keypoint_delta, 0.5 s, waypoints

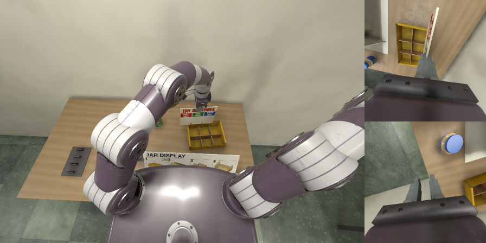R 417 745 187, 0 100 0, -98 0 18, 24. L 85 655 461, -1 100 0, -9 0 100, 2. Base. Camera 905, 0 86 51, 100 0 0

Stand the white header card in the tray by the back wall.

R499500499500500502500500501 L553517504502500505503500496 B500500500
